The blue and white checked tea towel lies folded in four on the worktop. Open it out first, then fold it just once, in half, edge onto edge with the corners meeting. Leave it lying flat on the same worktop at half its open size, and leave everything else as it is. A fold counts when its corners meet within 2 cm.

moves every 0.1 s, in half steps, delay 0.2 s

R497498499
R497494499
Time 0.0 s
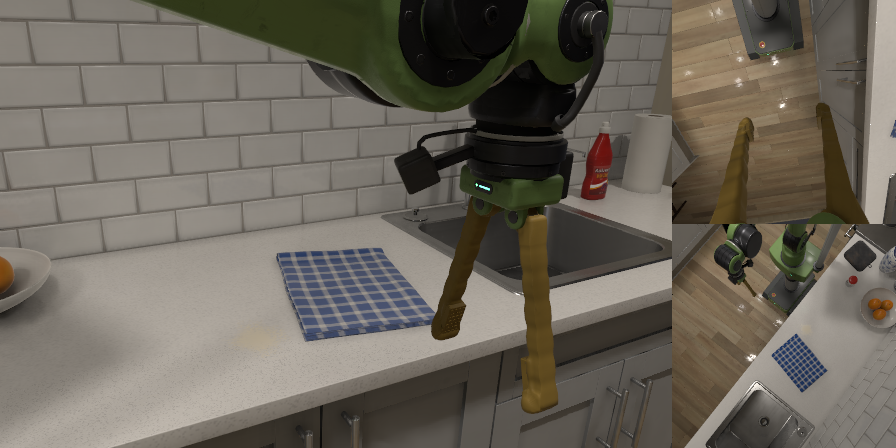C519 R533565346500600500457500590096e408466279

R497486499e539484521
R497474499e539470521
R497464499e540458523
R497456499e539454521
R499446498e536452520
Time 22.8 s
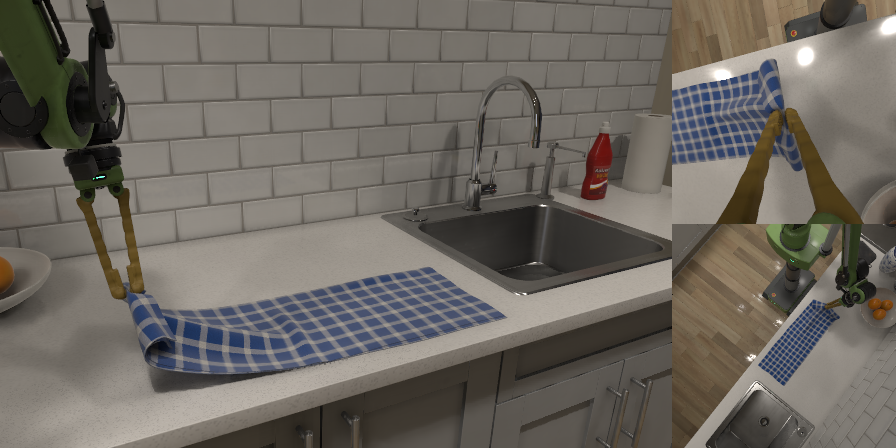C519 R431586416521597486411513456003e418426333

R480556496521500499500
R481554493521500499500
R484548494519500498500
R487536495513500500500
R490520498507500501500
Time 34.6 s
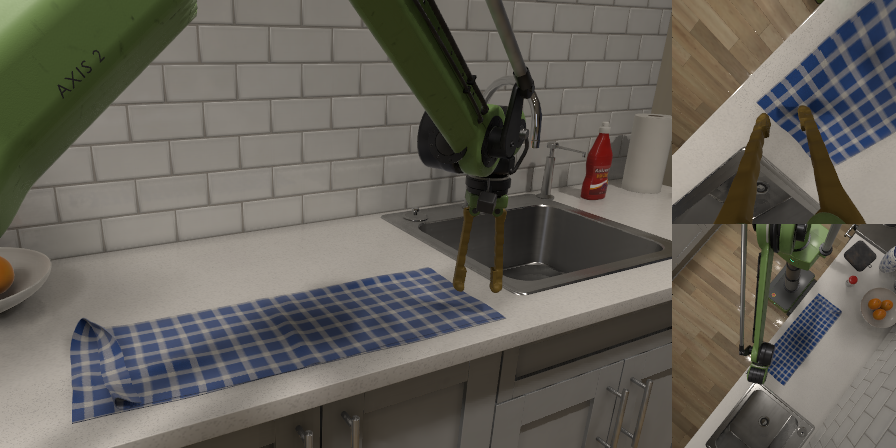C519 R562602457501600500400501507043e483465363

R496528495
R497514499
hold
hold
hold
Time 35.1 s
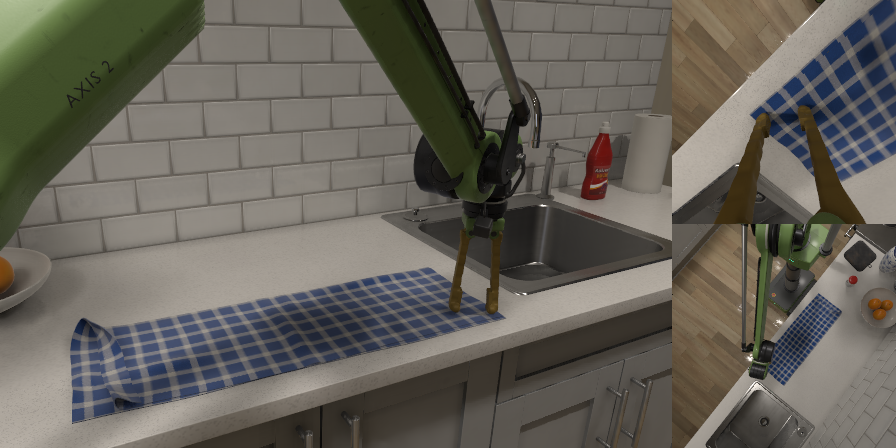C519 R561608456500600500400500507043e484467364

R499498498
R498500496
R497500499
R498500501
R498500501
R499500498
hold
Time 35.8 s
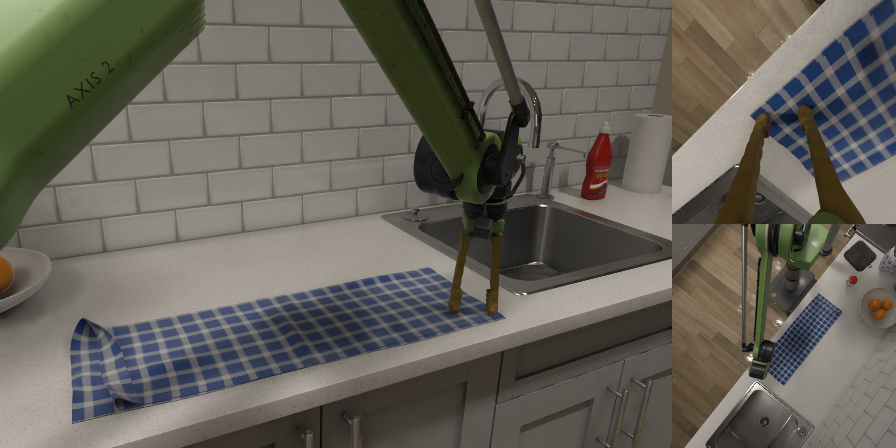C519 R561609455500600500400500507043e484467364

hold
R497500499500500500493
hold
R499500498500502500490
R499500498500502500490
R498500501500500500490
hold
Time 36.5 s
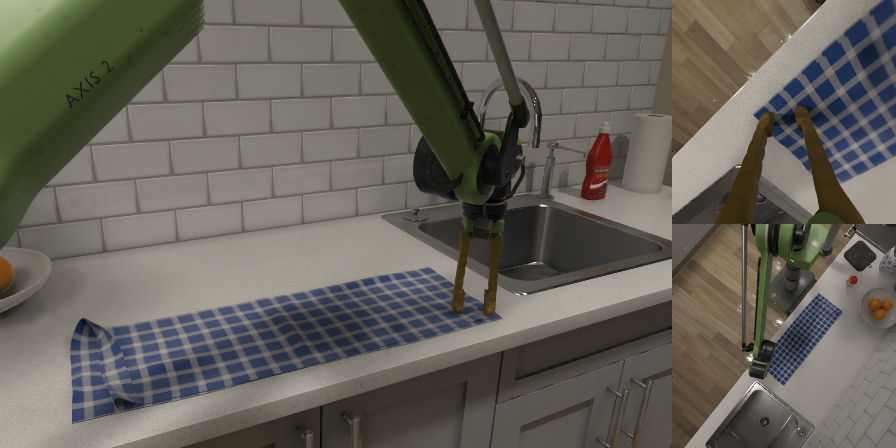C519 R561609455500600500400500508030e484467364

R497502499500500500490
hold
R498500501501500502490
R498500501501500502494
R499500498500500500495
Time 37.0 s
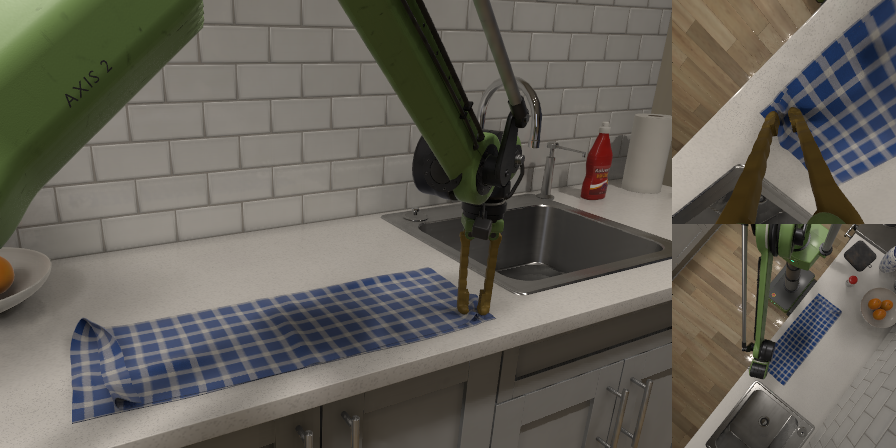C519 R561609455500600500400500507010e484467364

R497500499
hold
hold
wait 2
R496488502
R495474504
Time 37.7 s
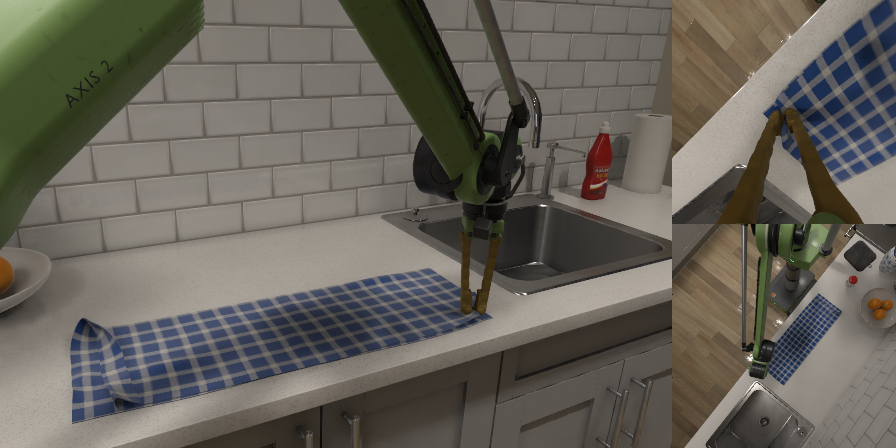C519 R561609455500600500400500507002e484467364

R495458507500500500495
R494448510
R494452510
R495464507
R497482504
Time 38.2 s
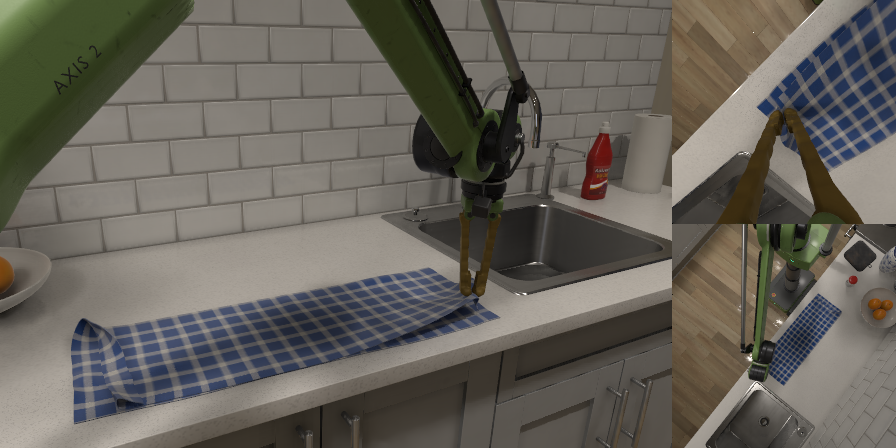C519 R560598457500600500400500507002e481463362

R498492501
hold
hold
hold
R499498498
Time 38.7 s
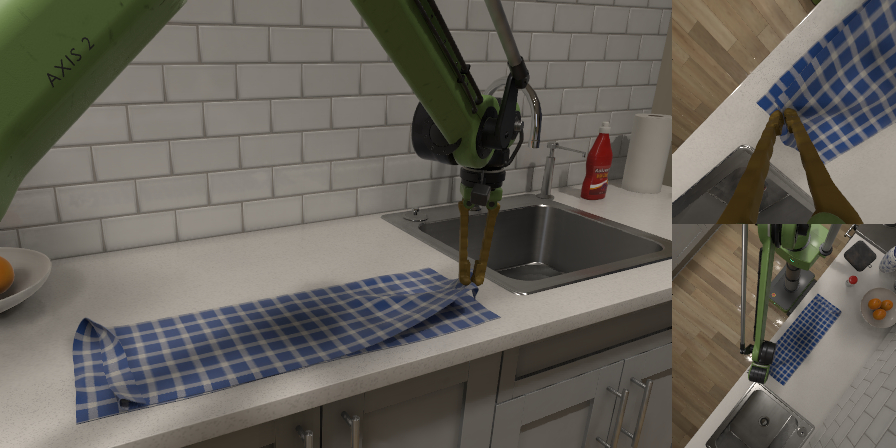C519 R559597458500600500400500507001e481462362

hold
hold
hold
hold
hold
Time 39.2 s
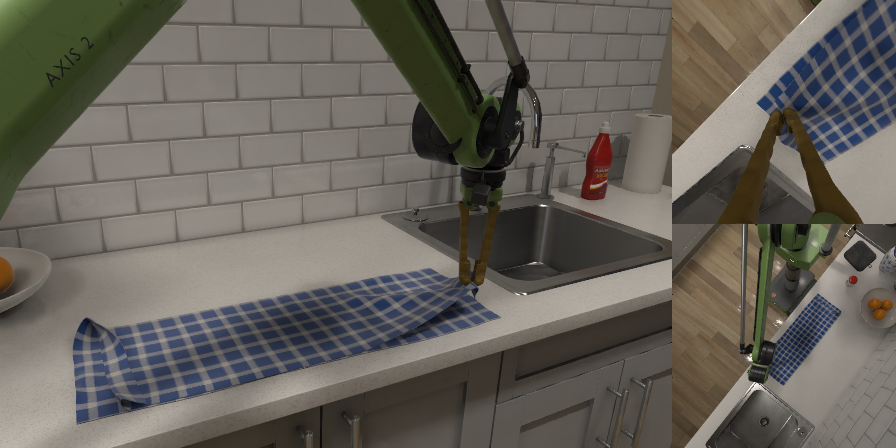C519 R560597458499600500400499507001e481462362

hold
hold
hold
hold
hold
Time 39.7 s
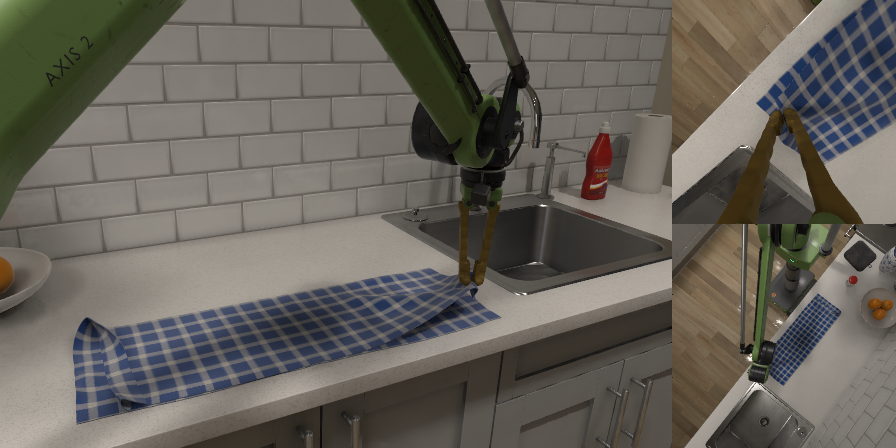C519 R559597458500600500400500507001e481462361

hold
hold
hold
hold
hold
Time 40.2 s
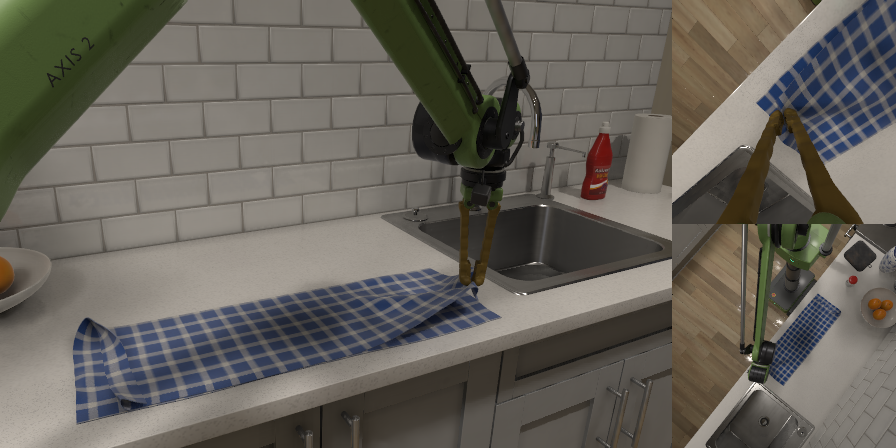C519 R560597458500600500400500507001e481462362

hold
hold
hold
hold
hold
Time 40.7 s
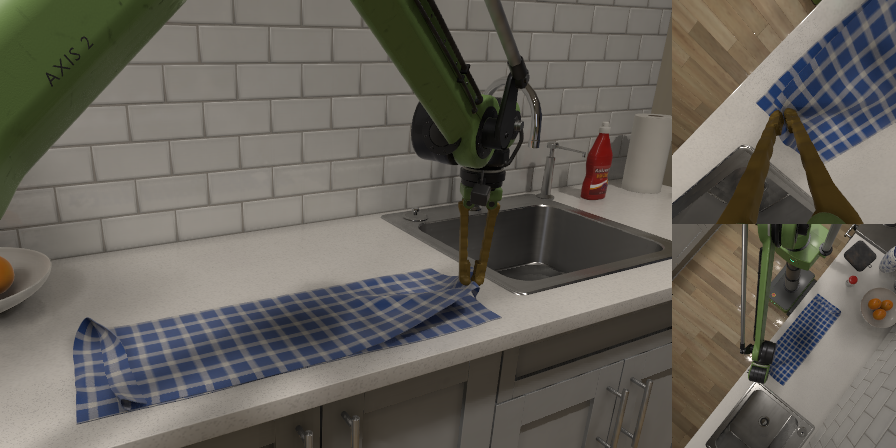C519 R560597458500600500400500507001e481462362

hold
hold
hold
hold
hold
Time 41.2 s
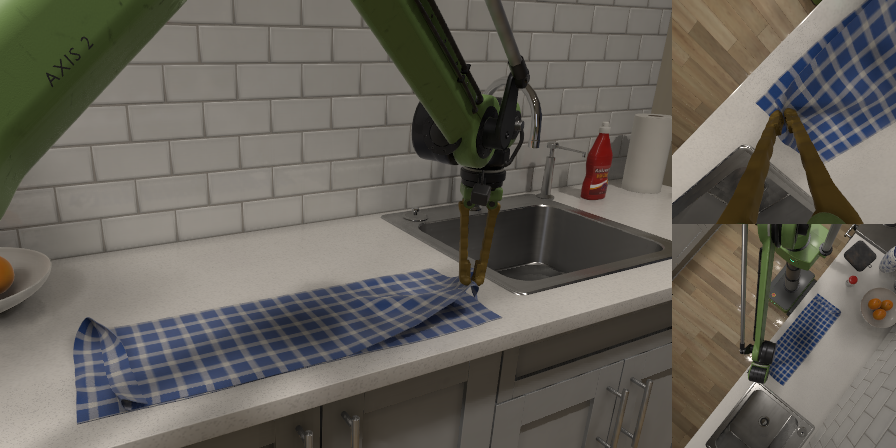C519 R560597458500600500400500507001e481462361

hold
hold
hold
hold
R494484510500506500500
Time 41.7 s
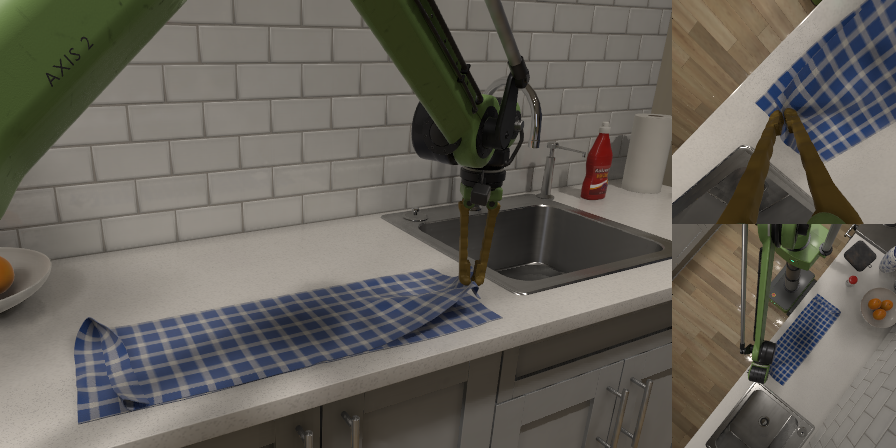C519 R560597458500600500400500508001e481462362

R488468521499514498500
R478450537499524498500
R471436550501532497500
R467426556502536499500
R467422560502540499500
